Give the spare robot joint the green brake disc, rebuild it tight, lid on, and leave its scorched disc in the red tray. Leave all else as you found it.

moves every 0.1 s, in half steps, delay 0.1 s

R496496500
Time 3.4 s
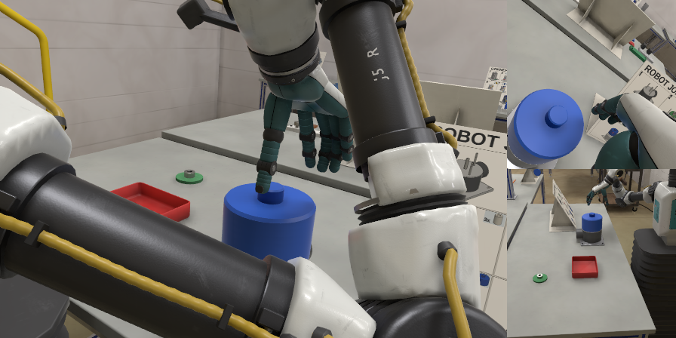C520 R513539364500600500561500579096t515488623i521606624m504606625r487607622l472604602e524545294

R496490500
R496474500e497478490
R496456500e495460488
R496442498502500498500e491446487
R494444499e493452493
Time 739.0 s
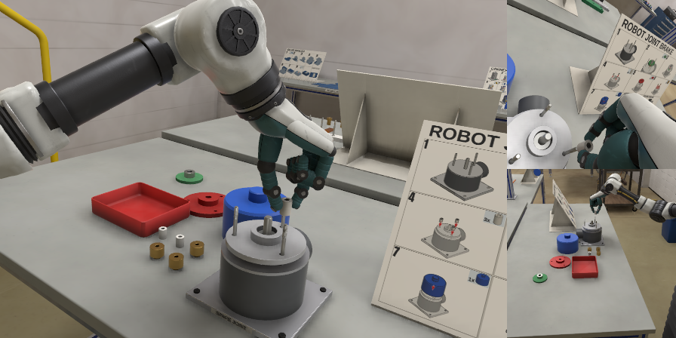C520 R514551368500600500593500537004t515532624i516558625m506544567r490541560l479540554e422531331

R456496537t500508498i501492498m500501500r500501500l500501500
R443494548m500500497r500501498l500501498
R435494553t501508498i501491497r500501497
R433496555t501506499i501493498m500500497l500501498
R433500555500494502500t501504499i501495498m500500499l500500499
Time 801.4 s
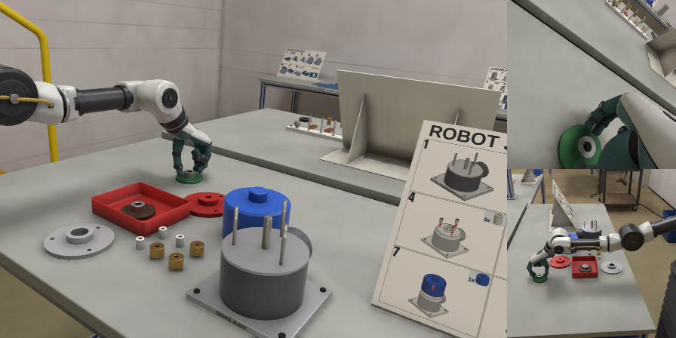C520 R465589496500600500568500573041t515519624i523575626m507575625r490541566l479539559e394533419

Re502506502
R496498498
hold
hold
Rt500504500i500494499m500496500
Rt500510500m500490500
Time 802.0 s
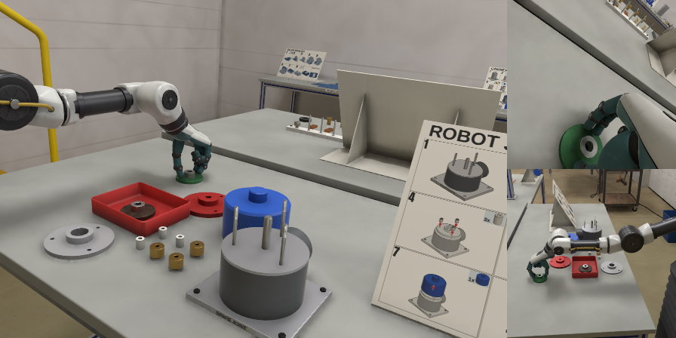C520 R465590496500600500568500573041t515519624i523575626m507575625r490541566l479539559e394535419

Rt500506501i500495500m500494501
Rt500504500i500496500m500496500
Rt500503500i500496500m500498500
Rt500501500i501500500m500499500
Rt501505499i500499500m500497499r500500499l500500499
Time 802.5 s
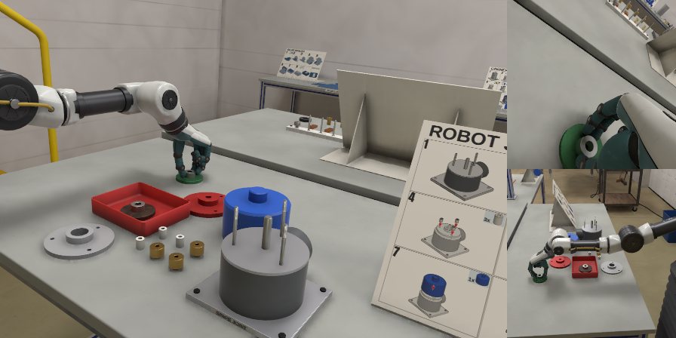C520 R465590496500600500568500573025t515527625i523567625m507566625r490541566l479539559e394534419

Rt501509497i500498499m499496498r500500497l500500498
Rt501510497i499496499m499495498l501500497
Rm500494498r500500497
Rr500500497l501500497
Rt499507499r500500497
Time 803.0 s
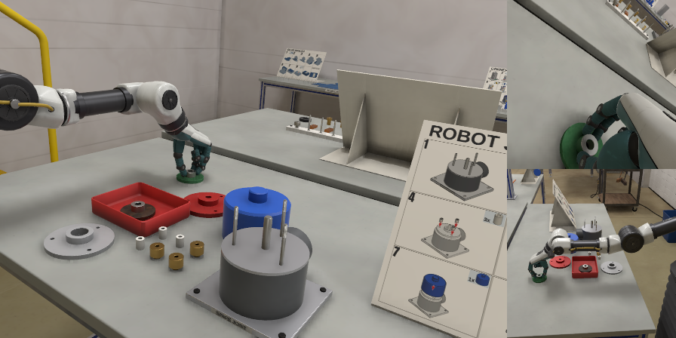C520 R465590496500600500568500573021t516530623i523565624m506566625r490540563l480539557e394534419

Rr500500497l500500498
Rr500500497l500500498
hold
Rr500501497l500501498
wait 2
Rt499511497i500497500m499493498r499501499l500501499
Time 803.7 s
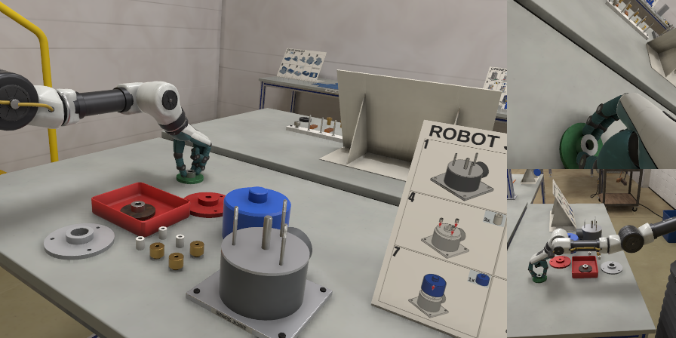C520 R465590496500600500568500573021t516530624i523565624m507566625r491541557l479540552e394535419

Ri500496499m499492497
Rt499512496i500495499m499491497r499501499
Rr500501499l500501499
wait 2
R496490498
R498478498e502476502
R498466498e504454502
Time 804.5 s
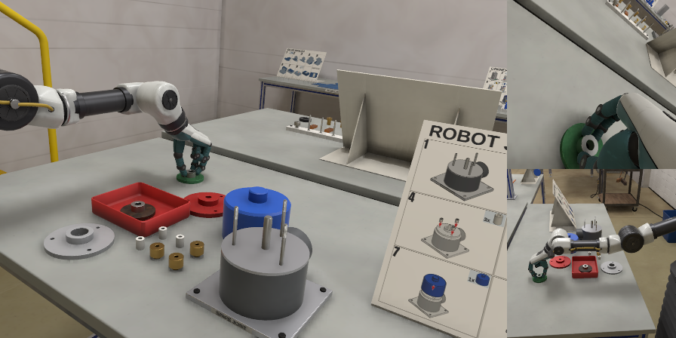C520 R465590496500600500568500573019t515530624i524563625m506566625r490542556l478542551e394535419

R498464498e504442504
R493482495e502458502
Re502480502
hold
hold
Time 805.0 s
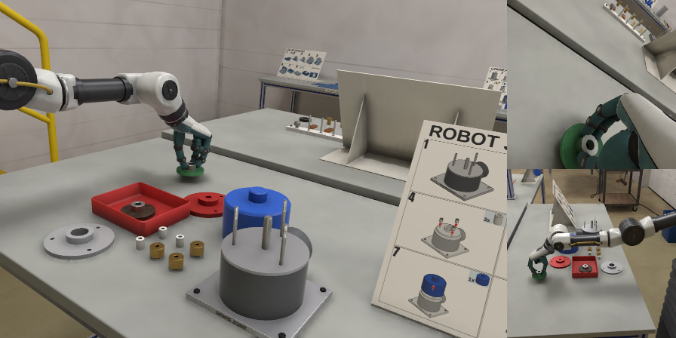C520 R465585496500600500568500573019t515530624i524563625m506566625r490542556l478542551e395526419

hold
hold
B497500500
B488498500
B476496500
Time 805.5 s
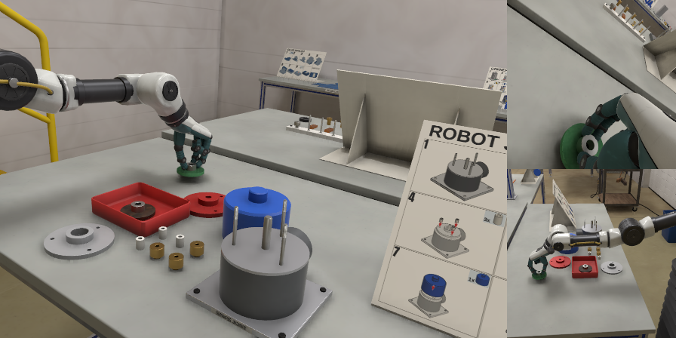C520 R465585496500600500568500573019t515530624i524563625m506566625r490542556l478542551e394526419

B470494500
B477496500
hold
hold
hold
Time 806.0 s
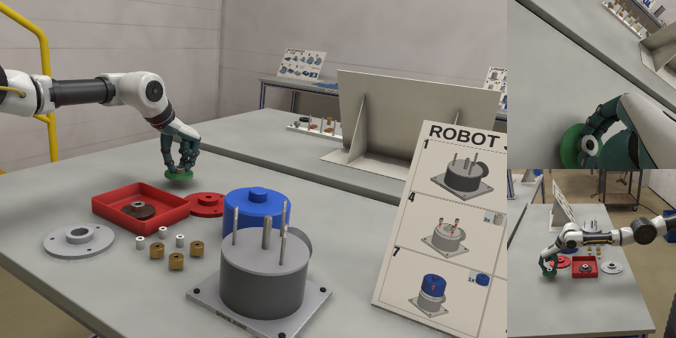C520 R459584484500600501568499573019t515530624i524563625m506566625r490542556l478542551e390526409

hold
hold
hold
hold
Rt498512497i499496499m501491497r500501500
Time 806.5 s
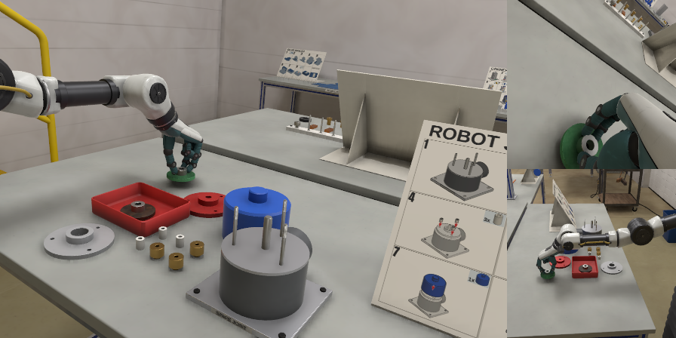C520 R461585486500600500568500573019t515530624i524563625m506566625r490542556l478542551e390527410

hold
hold
hold
R496478484500504500500
R497460472500508500500t501512497i499497499
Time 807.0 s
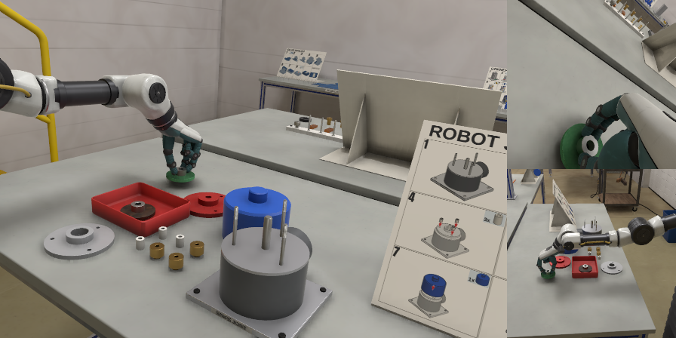C520 R460585486500600500568500573019t513530624i523563624m507566625r490543556l478542551e390526410

R498444458500512500500
R497436452500514500500
R500436444500516500500
R506440437498518500500
R513450430498520500500t502513497m499491497
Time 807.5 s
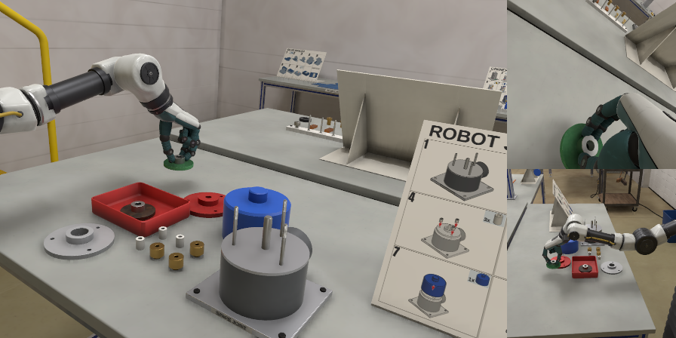C520 R461573477500600501575500566019t513530624i523563624m507565625r490543556l478542551e387540404

R519462428498520500500
R520472424500520500500
R522474419500520500500
R522474417498522500500
R524472417498522500500
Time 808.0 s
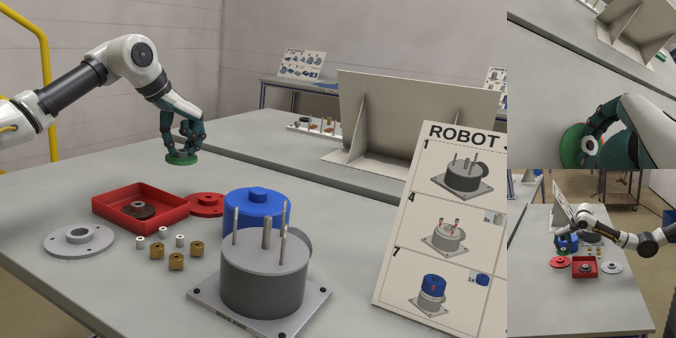C520 R466565459500600501585500553019t515530624i523563624m507565625r490543556l478542551e390547396

R522474419498520500500
R522478417500520500500
R520480418500520500500
R518478420500520500500
R518474420500522500500
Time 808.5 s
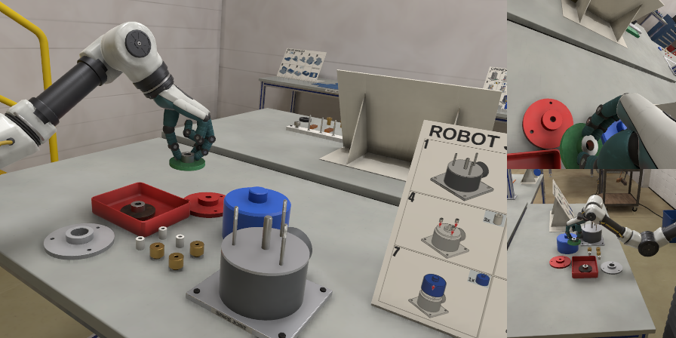C520 R472560438500600500593500536019t515530624i523563624m507565625r490543556l478542551e396552384

R520472420498522500500
R520474420498520500500
R522474419500520500500
R524476419500520500500
R530474423500522500500
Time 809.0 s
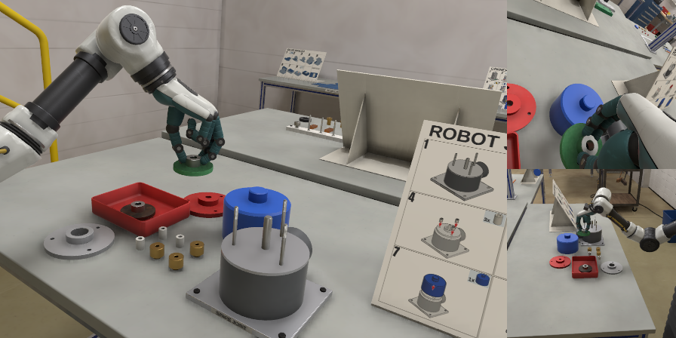C520 R478555418500600500598500519019t515530624i523563624m507565625r490543556l478542551e403553371

R534478424498526500500
R539484430498530500500
R544488435500532500500
R548488441500534500500
R551490445500534500500
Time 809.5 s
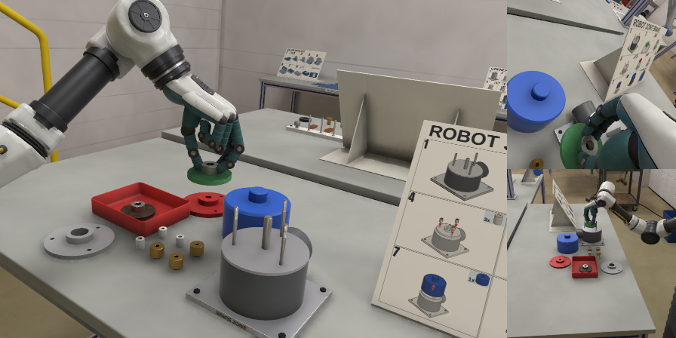C520 R488551399500600500600500496019t515530624i523563624m507565625r490543556l478542551e410548360

R553490446500534500500
R553490448500534498500
R553490450500534498500
R549494451498534498500
R545496453498532500500
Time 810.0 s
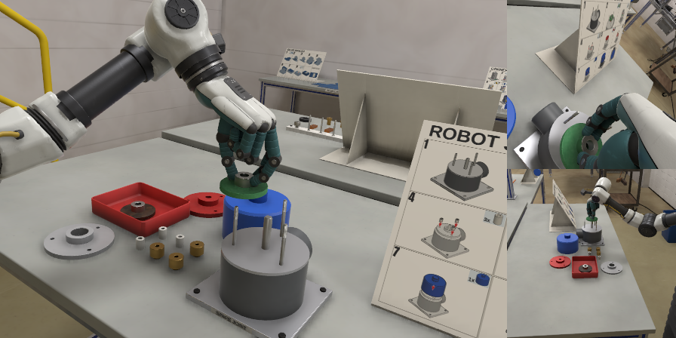C520 R502550386499600501594501467019t515530624i523563624m507565625r490543556l478542551e416540360

R531508467500522498500
R514520482500512498500
R501522494
hold
Rt499512496m499491496
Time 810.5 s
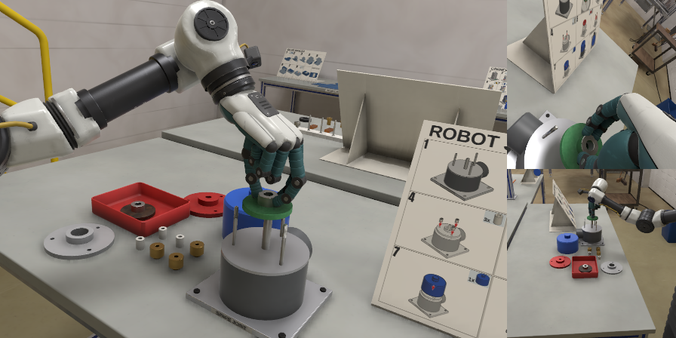C520 R509553379499600500587501451019t515530624i523563624m507565625r490543556l478542551e418536362

hold
hold
hold
R498498498
R500502498
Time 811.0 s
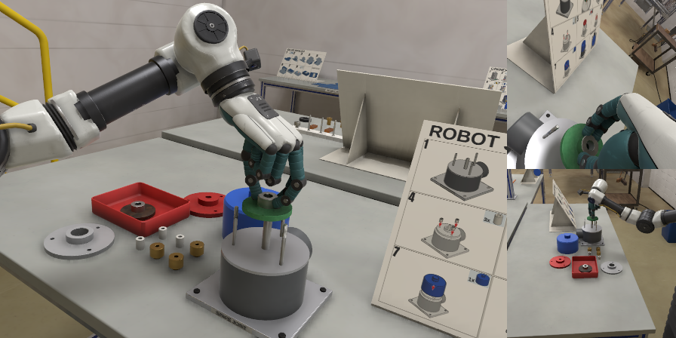C520 R509554379500600500588500452019t514530624i523563624m506565625r490543556l478542551e418536362

R500504496
R500504496
hold
hold
hold
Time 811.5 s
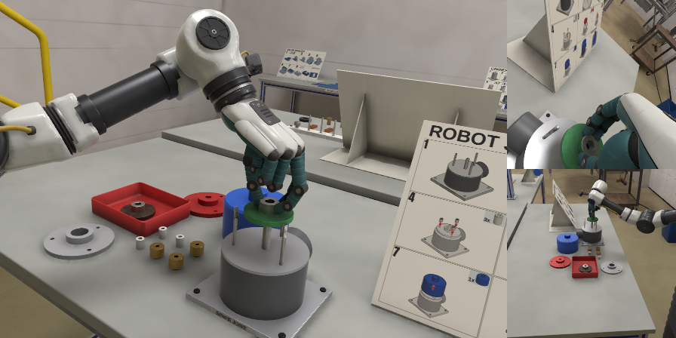C520 R510555378500600500588500452019t514530624i523563624m506565625r490543556l478542551e418537361

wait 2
R498496500
R498496502
R498498502
hold
R496498500
R496500500
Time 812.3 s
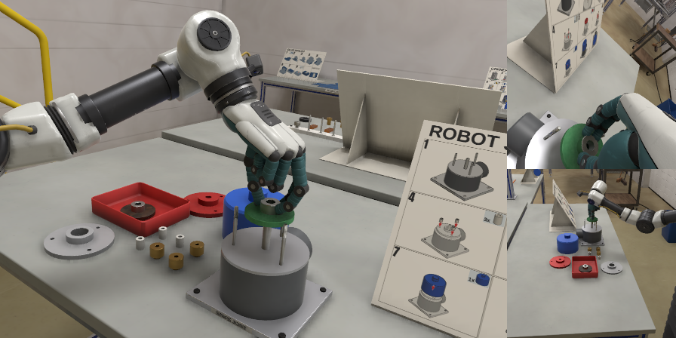C520 R510556379500600500588500452019t514530624i523563624m506565625r490543556l478542551e418536362

hold
R498500498
hold
R498498498
R496498498
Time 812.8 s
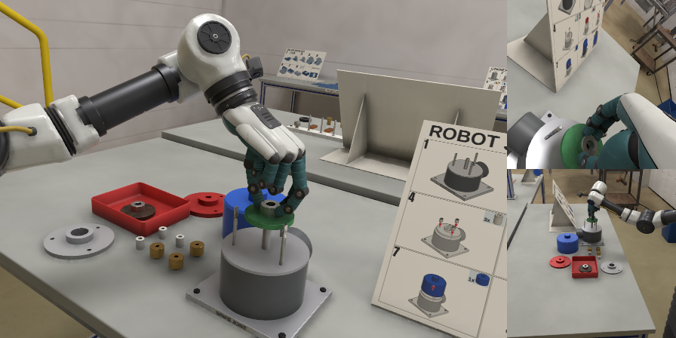C520 R510557379500600500588500452019t514530624i523563624m506565625r490543556l478542551e418537362

R496500498
hold
R498500500
R498500498
R498500498
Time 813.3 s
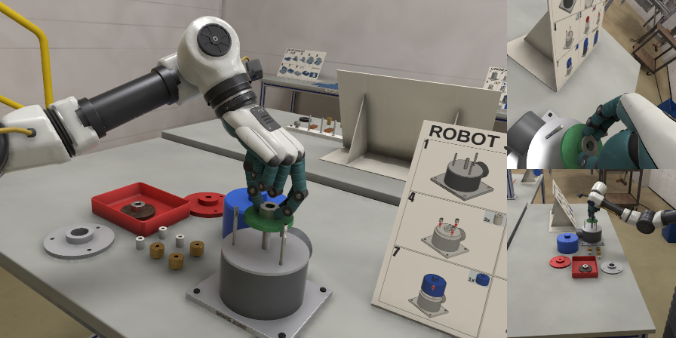C520 R510558379500600500588500452019t514530624i523563624m506565625r490543556l478542551e417537361

hold
R498498498
hold
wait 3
R498500498
R498504498
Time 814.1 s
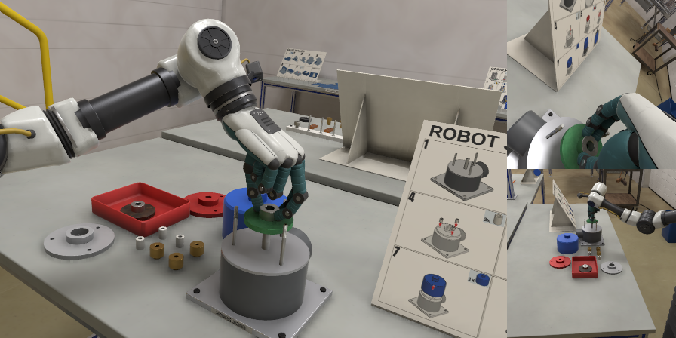C520 R510558379500600500588500452019t514529624i523562624m506565625r490543556l478542551e417537361

R496508498
R496508498
R496508500
R496506500
R496504498
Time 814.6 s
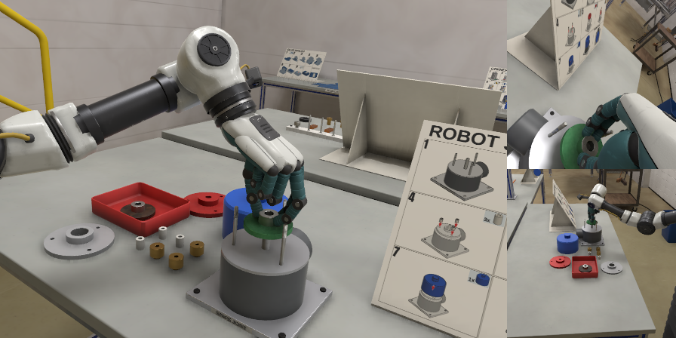C520 R510561379500600500588500452019t514529624i523562624m506564625r490543556l478542551e417538361

R496504496
R496504496
R496506496
R496506496
R496506496
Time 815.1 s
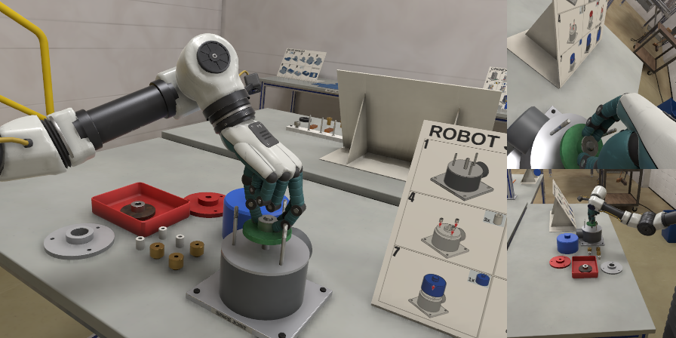C520 R510563379500600500588500452019t514529624i523562624m506564625r490543556l478542551e416539360

R496506496
R496506498
R496492498
hold
hold
